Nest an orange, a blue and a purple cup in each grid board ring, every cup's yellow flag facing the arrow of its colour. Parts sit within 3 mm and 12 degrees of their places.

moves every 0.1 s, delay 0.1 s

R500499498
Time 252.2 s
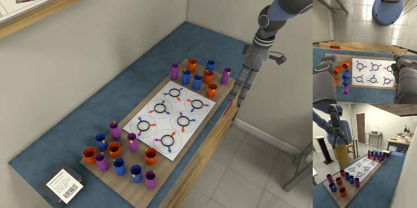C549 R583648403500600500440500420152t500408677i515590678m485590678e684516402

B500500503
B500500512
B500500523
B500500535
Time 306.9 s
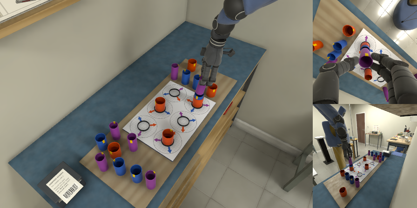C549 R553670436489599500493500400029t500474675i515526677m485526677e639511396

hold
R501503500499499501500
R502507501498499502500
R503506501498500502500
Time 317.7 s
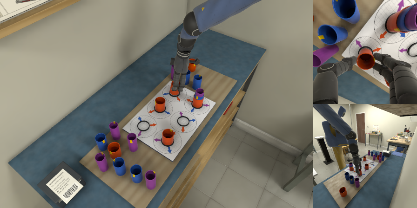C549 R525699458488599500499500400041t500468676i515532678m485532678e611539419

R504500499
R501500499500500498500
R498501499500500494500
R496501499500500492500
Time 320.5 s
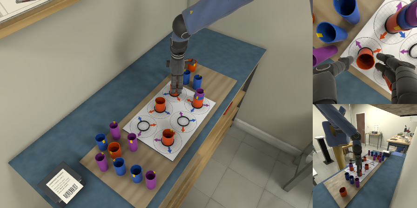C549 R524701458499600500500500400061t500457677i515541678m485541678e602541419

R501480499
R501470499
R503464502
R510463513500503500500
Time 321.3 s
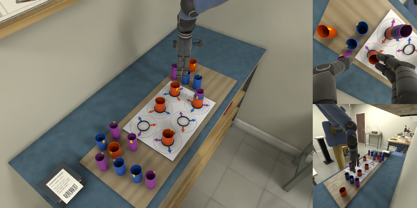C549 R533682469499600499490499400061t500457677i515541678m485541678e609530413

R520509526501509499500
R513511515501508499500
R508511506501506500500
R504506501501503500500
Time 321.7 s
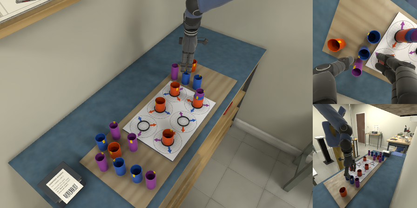C549 R541687479500600499478499403061t500457677i515541678m485541678e611535416

hold
R501498499
hold
R501500500
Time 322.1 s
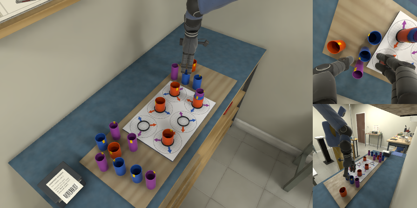C549 R541688480500600500476500403061t500457677i515541678m485541678e612536417

R500505500
R500512499500501500500
R501518499
R501520499
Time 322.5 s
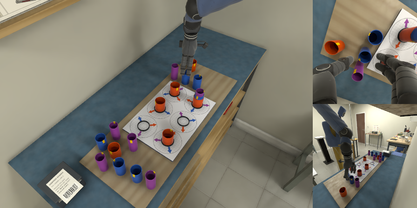C549 R541692480500600500475500403061t500457677i515541678m485541678e611538418

R501516499
R501509499
R502502499
hold
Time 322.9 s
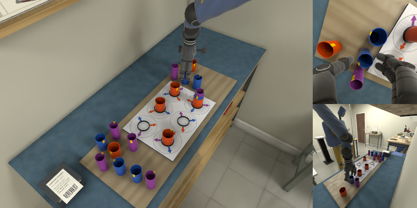C549 R541699480500600500475500403061t500457677i515541678m485541678e610543421

hold
hold
Rt500504500i500496500m500496500
Rt500512500i500488500m500489500
Rt500512500i500488500m500488500
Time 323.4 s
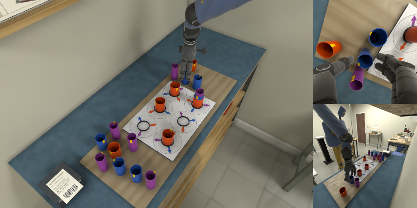C549 R541699480500600500475500403058t500459677i515540678m485540678e610543421

Rt500512500i500488500m500489500
Rt500502499i500498499m500499500
Rt500504499i500496499m500498500
Rt500508498i500494498m500495499
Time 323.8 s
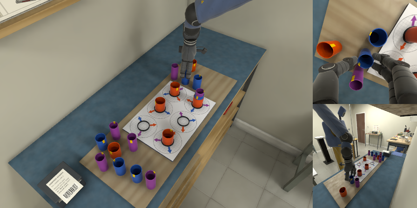C549 R541699480500600500475500403038t500469677i515530678m485530678e610543421

Rt500508498
Rt500508498i500492499m500494499
R501496499t500508498
R501493499i500492498
R501490499
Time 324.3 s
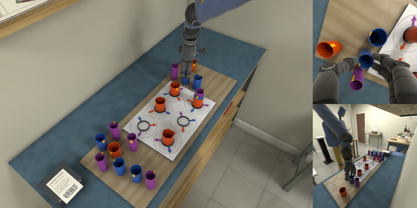C549 R541699480500600500475500403035t500471676i515529678m485529678e610543421

R501488499
R501485499
R500483499
R500483498
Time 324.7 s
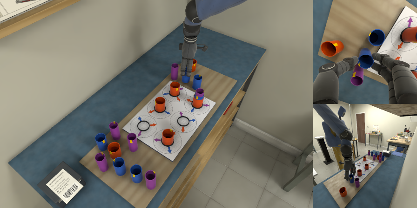C549 R541694480500600500475500403035t500471676i515529678m485529678e611540419

R500484498500499500500
R500483497500495500500
R499483496500490500500
R498484495500486500500
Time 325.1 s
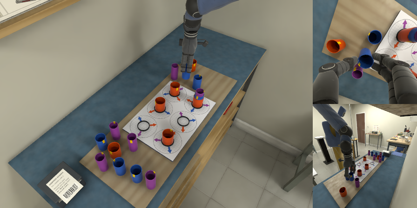C549 R541688479500600500478500402035t500471676i515529678m485529678e611536417

R497486493500484500500
R495487491499483500500
R494489490499482500500
R494490490500482500500e486492493
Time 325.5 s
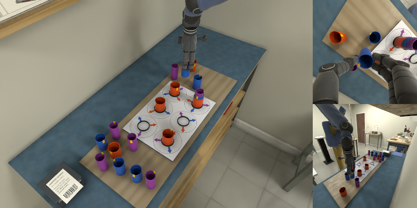C549 R539682477500600500502500400035t500471676i515529678m485529678e609530413

R493491488500482501500
R494492488500483500500
R494493488500482500500
R493495487499482501500
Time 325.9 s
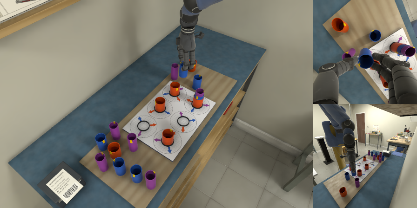C549 R535679472500600500529500404035t500471676i515529678m485529678e604525409

R492495487498483501500
R492495487498483501500
R492496487498482502500
R493497487497482502500
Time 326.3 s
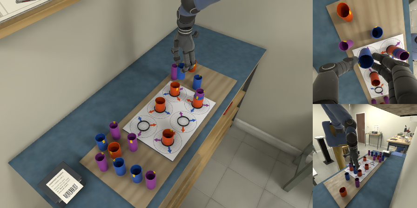C549 R531677467499600498554499416035t500471676i515529678m485529678e601522406

R493498487497483502500
R493499488498483502500
R493499488498482502500
R494499489497482503500
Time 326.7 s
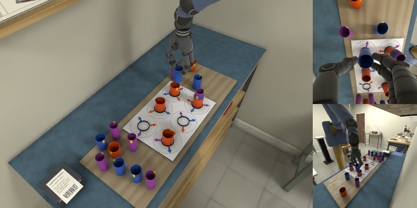C549 R527677462498600495574498433035t500471676i515529678m485529678e598520404

R496501492497483503500
R498502495498486503500
R499502497499489502500
R500500498499493501500
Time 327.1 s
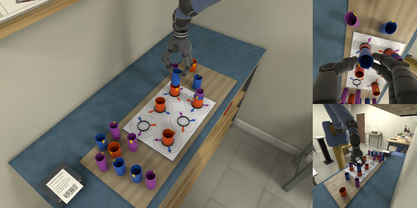C549 R524678459496599490589499454035t500471676i515529678m485529678e596520403

hold
R502498499
hold
hold
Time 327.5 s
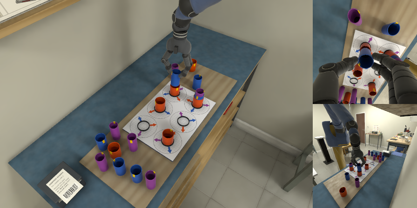C549 R524679458496599489592500460035t500471676i515529678m485529678e595520403

hold
R501502500499501501500
R501506501497502501500
R502506502
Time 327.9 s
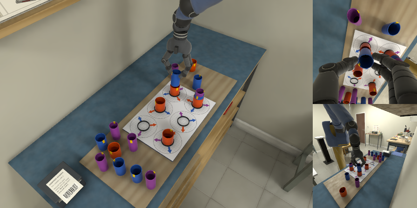C549 R524680459495599488591500459035t500471676i515529678m485529678e595521404

R502503501
R502500501
R502499501
R501501499503500499500m500494498
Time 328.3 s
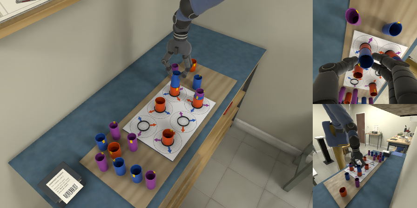C549 R525682460495599487591499458035t500471676i515529678m485529678e596523406

R500504495506500498500e483501496
R499509493507500497500
R499513493506500497500
R500520495504500499500
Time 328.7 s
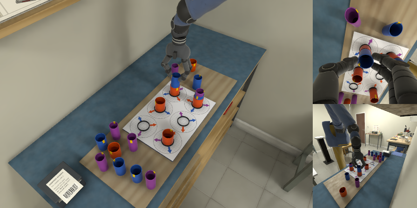C549 R524685458498600494591499458035t500471676i515529678m485528678e591522404

R501525497
R502520499
R501511500
R501504498
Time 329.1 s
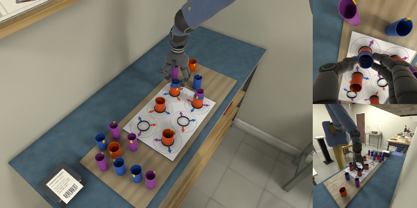C549 R524695458499600496591499458035t500471676i515528678m485528678e587527407

R501499498
hold
hold
hold
Rt500506498i500495499m500496499
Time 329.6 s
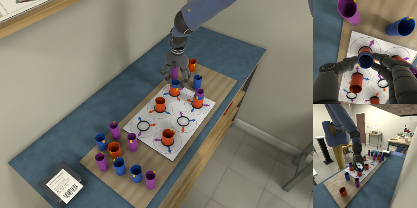C549 R524696458499600497591500458035t500471676i515528678m485528678e587528407

Rt500502500i500498500m500499500
Rt500499500i500501500m500501500
Rt500498500i500502500m500502500
Rt500497500i500503500m500503500
Rt500496500i500504500m500504500
Rt500492500i500508500m500508500
hold
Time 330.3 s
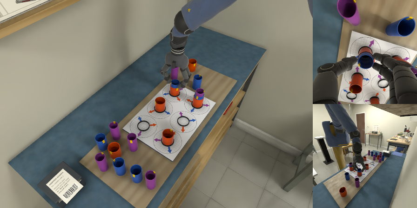C549 R524696458499600496591500458044t500466677i515533678m485533678e587528408

hold
hold
hold
hold
R501491499
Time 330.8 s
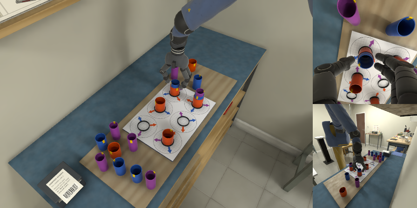C549 R524696458499600496591500458055t500460677i515539678m485538678e587528407

R501483500
R501474503
R502471509500501500500
R502477524500504499500
